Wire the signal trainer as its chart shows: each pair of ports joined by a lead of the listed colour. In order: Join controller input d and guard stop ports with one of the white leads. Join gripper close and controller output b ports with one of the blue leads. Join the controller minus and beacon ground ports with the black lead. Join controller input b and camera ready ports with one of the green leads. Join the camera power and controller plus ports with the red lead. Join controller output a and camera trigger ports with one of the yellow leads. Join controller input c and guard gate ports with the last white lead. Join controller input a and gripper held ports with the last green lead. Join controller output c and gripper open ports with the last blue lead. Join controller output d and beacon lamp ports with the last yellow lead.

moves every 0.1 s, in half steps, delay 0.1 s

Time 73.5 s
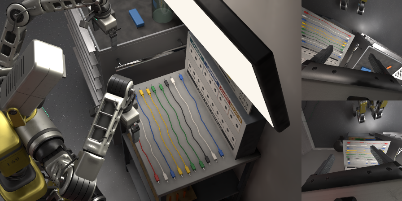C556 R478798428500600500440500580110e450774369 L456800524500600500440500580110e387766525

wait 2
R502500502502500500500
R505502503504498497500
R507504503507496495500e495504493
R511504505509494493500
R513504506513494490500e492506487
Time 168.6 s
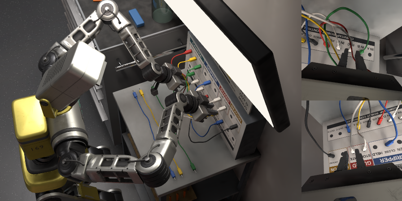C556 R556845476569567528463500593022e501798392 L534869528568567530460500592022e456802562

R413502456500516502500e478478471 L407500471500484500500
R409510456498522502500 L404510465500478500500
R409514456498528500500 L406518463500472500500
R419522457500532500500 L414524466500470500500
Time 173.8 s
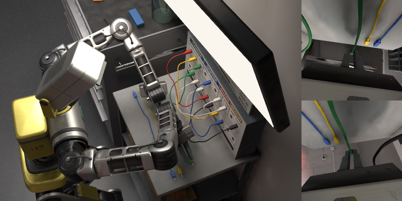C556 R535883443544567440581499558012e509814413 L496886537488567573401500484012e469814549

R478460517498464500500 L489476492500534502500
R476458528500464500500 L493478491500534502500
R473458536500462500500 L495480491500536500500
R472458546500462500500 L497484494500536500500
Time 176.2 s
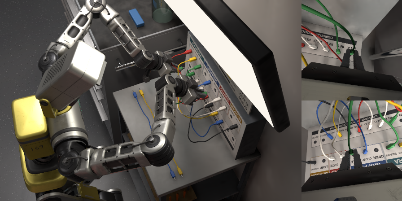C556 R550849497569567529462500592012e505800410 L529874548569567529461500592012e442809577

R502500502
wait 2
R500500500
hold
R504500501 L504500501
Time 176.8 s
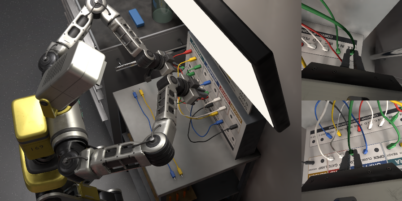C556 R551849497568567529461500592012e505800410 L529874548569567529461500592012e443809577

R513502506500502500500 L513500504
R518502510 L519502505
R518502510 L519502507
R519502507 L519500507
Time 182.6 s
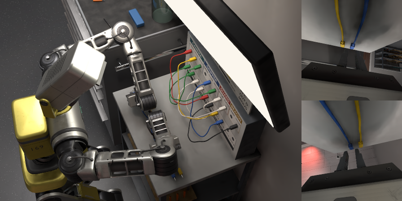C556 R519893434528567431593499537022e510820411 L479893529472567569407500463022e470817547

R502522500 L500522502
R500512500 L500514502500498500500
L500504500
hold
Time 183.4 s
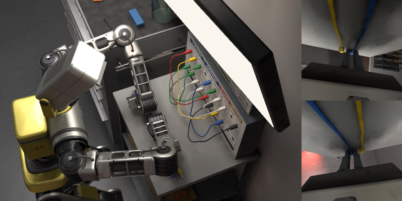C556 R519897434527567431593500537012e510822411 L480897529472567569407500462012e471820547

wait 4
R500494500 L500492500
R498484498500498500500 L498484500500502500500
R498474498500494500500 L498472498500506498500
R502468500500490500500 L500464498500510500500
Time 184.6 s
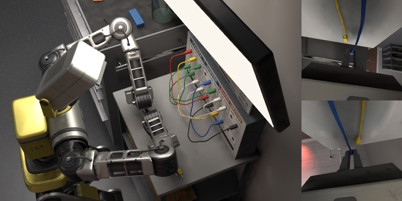C556 R521887435541567438584500555012e509814407 L481884529486567573402500481012e469807545

R514476510500462500500 L519458493500536500500
R510478515500464500500 L520458487502536502500
R509480519500464500500e491470493 L523458479502534500500
R509480521500462500500e490472489 L527458474500536500500e487456480
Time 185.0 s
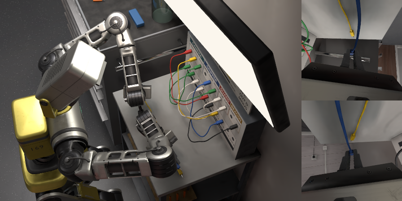C556 R523883437554567450568500574012e508810405 L485876527503567575400500505012e467801544

R509482521500462500500 L530456467500536500500e484446470
R509484521500464500500 L529454462500536500500e484456474
R507486523500464500500 L530454457500538500500e484466486
R508486525500462500500 L530456457500538500500e484472490
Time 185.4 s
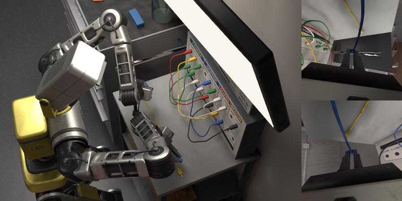C556 R525878443568567470541500591012e505804401 L492865518527567570407500536012e463790539

R507486523502462500500 L530456457500536500500e485474494
R507486523502464500500 L530454457500536500500
R509486523500464500500 L531454459500538500500
R512488525500462500500 L533456461500538500500
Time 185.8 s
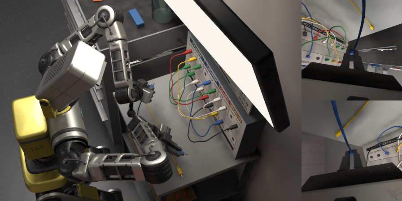C556 R526876448573567488517500599012e504801396 L498856510543567561418500557012e460786537

R518488526500462500500 L538462470500536500500
R528490526500462500500e488508459 L548468483500536500500
R544494528502464498500e493524450 L561480499498538498500
R559498528502464500500e495536450 L571490514498536498500e490524558
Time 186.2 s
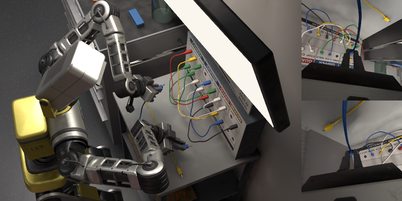C556 R531874453573567509488500599012e501801387 L508849504558567547437500578012e457783541

R569502529500468500500e497536464 L579498527500532500500
R575502532500474500500 L583502533500526500500
R579502531500480500500 L584502535500520500500
R577502531502488500500 L582502535500512500500
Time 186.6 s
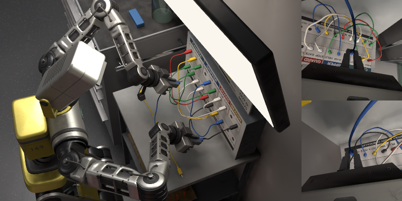C556 R547874460570567525467500594012e501807381 L525848510567567532456500590012e455789552

R571502530502494500500 L573502532500506498500
R560500526500496500500 L562502525500504498500
R543500518 L543502518
R526500512 L526502510500502500500
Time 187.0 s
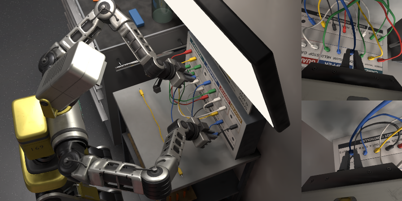C556 R561874466568567529462500592012e503808386 L540848517569567529461500592012e457794555

R511500507 L511500505
hold
hold
hold
hold
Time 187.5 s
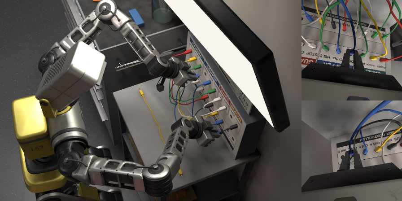C556 R564874467568567529462500592012e504809389 L542849518569567528462500592012e458795555

hold
R508500503500498498500 L508502503
R515500506 L517504506
R519500507 L519504507
R519498507 L519502507502500500500
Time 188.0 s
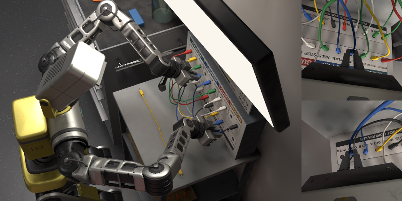C556 R566874468569567529461500592012e505809390 L545849519569567529461500592012e459796554

R519498507502500498500 L519500507
R519500507 L519500507500500498500
R526500510e505498518 L526502510499500496500
R528502510501500496500 L528502510501500496500
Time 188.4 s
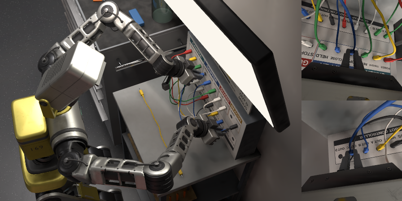C556 R569874470569567529461500592012e506809393 L548849520569566529461500592012e460797553

R526502510 L526502510
L519502507
R521500507
hold
R519500507 L517502506
R508500503500500498500 L506502501500500498500
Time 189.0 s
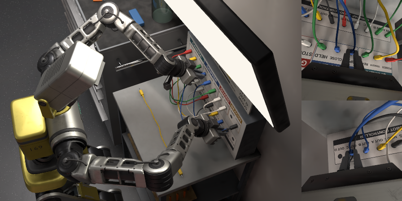C556 R570874470569566529461500592012e506810393 L549849520569566530461499592012e461798553

R498498498500500500500 L498500498
R498498498 L495500497498500500500
hold
hold
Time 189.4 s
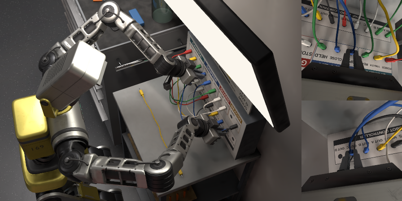C556 R569874470569567529461500592012e506809392 L549849520569566529461500592012e460797553

hold
hold
R493498497 L500500498
R483498492 L502500500
R465498485
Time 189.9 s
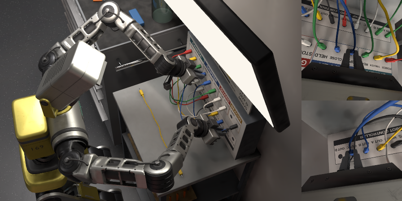C556 R568874469569566529461500592012e505809391 L549849520569567529461500592012e460797553

R451498479 L504500501
R434502473
R421500471
R426490480e484488470
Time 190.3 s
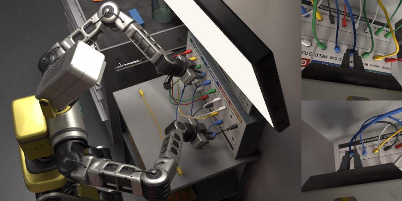C556 R553874463569566530461500592012e502809382 L549849520568567529461500592012e460797553

R443480498e489478492
R485478520
R530480538
R564490539
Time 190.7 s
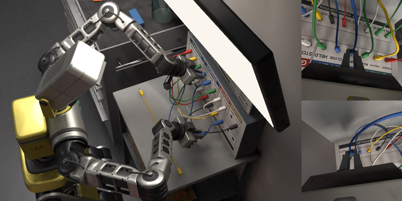C556 R550869467569566529461500592012e502805385 L549849520568567529461500592012e460797553

R573502530
R560516510
R539524490
R522524483
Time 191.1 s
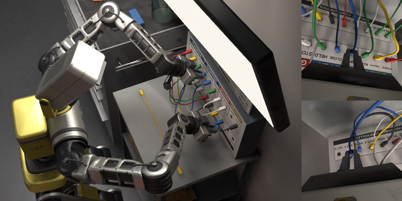C556 R561871470569566529461500592012e504806390 L549849520568567529461500592012e460797553

R512518484
R505512491
hold
hold
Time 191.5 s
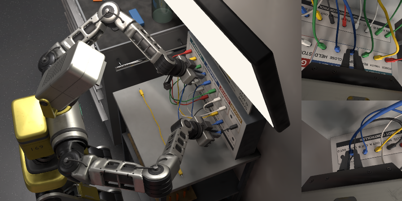C556 R564874467569566529461500592012e504809388 L549849520568567529461500592012e460797553

R508500503498500502500
R515500506
R518500510500502502500
R520502509
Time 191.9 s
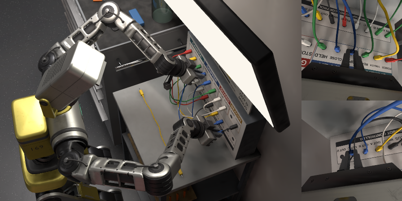C556 R566874468568567529461500592012e505809390 L549849520568567529461500592012e460797553

R521502507
R521502507502500498500
R525502508
R528502510501500496500
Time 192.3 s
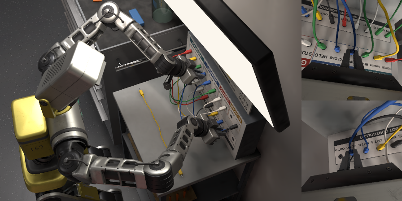C556 R569874470569567529462500592012e506810392 L549849520568567529461500592012e460797553

R525502508
hold
hold
R508500503500500498500
R498500498500500500500
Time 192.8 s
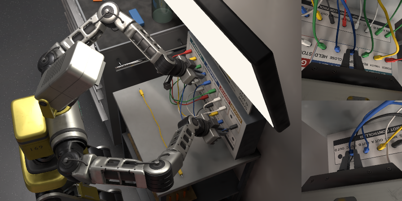C556 R570874470568567529461500592012e506810393 L549849520568567529461500592012e460797553

R496500499
hold
hold
R493500497e498492500 L502500502
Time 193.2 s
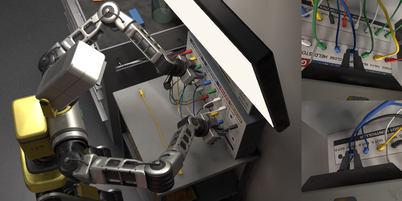C556 R569874470568567529461500592012e506810392 L549849520568567529461500592012e460797553

R483500494
R464500485
R449498479 L504500501
R433498471
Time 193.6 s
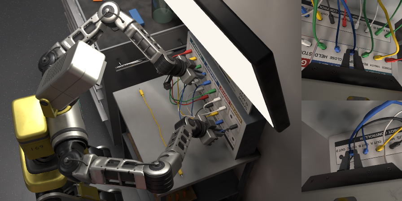C556 R564874467569567529461500592012e504808388 L549849520568567529461500592012e460797553

R423500467
R434490461
R460480459
R506478473e485506468
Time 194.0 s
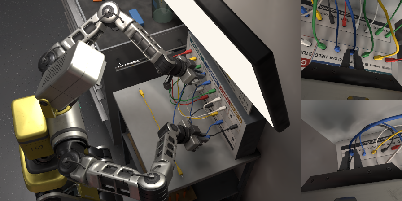C556 R549872460569567529461500592012e499808377 L549849520568567529461500592012e460797553

R548480493e499506496
R571490516
R573500532
R549516535
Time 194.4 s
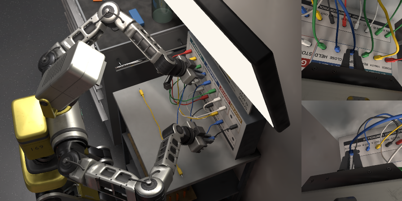C556 R558869459568567529461500592012e500808378 L549849520568567529461500592012e460797553

R521526533500500500500
R504524528
R497516519
R497510508
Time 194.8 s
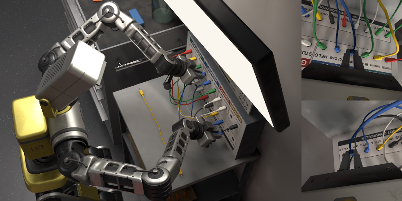C556 R564874467568567528461500592012e505811387 L549849520568567529461500592012e460797553

R498504502
hold
hold
R508500503
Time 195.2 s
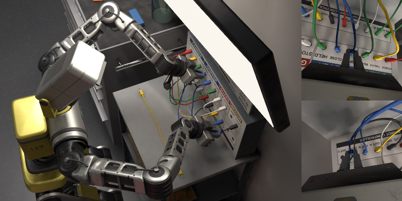C556 R563874467568567529461500592012e505811388 L549849520568567529461500592012e460797553

R517500506
R519500507
R519502507
R519502507
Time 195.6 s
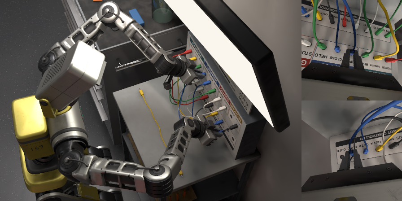C556 R567874469568567529461500592012e506812390 L549849520568567529461500592012e460797553

R521502507
R525502508502500498500
R528502510501500496500
R525502508
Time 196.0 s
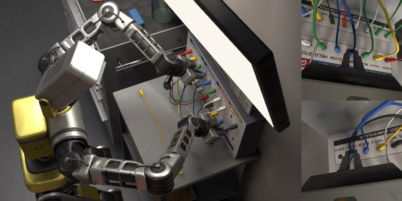C556 R569874470568568529461500592012e506812391 L549849520568567529461500592012e460797553

hold
hold
R510500501502500498500
R500500498500500500500
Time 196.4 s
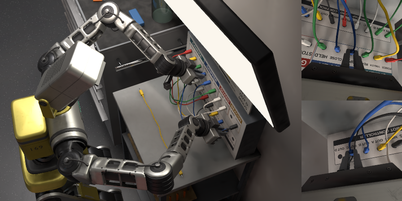C556 R570875470568568529461500592012e506812392 L549849520568567529461500592012e460797553

R495498497
hold
hold
R500500500500500500510
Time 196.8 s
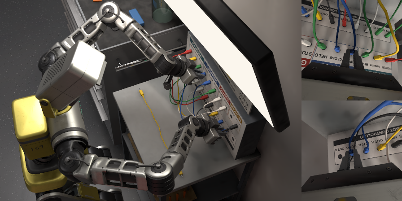C556 R570875470568568529461500592012e506812391 L549849520568567529461500592012e460797553

R502500500500500500507
R498502498
R493506497
hold
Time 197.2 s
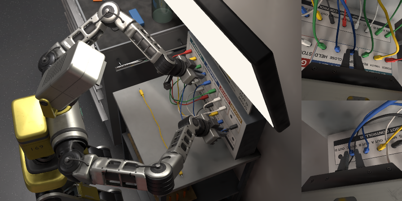C556 R569875470568568529461500592019e506812391 L549849520568567529461500592012e460797553

R498502498
hold
hold
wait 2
R500500500500500500481
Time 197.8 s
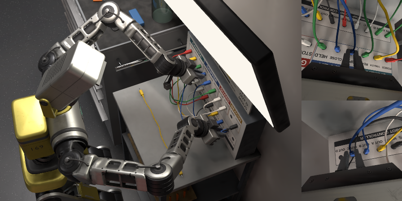C556 R568875469568568529461500592019e506812391 L549849520568567529461500592012e460797553

hold
hold
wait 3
R504500501
R508500503
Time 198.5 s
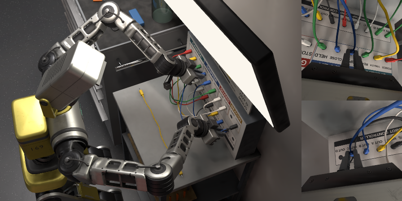C556 R568875469568568529461500592012e506812391 L549849520568567529461500592012e460797553

R515500506
R521502507
R521502507
R521500507
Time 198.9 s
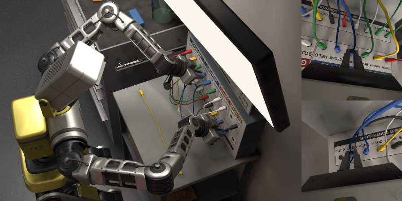C556 R569875469567569528461500592012e506812392 L549849520568567529461500592012e460797553

hold
hold
R508500503
R498500498
R498500498
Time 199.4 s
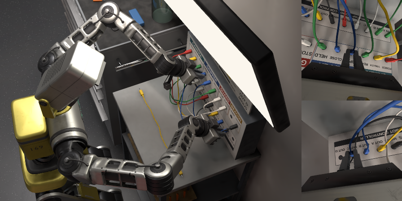C556 R569875469567569528461500592012e506812391 L549849520568567529461500592012e460797553

R500500500
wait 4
R498500498
hold
hold
R491500495 L502500500
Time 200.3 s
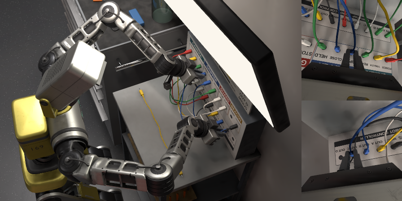C556 R568875469568568529461500592012e506812391 L549849520568567529461500592012e460797553

R483500492e494490489
R465500485
R451500479 L504500501
R433500471
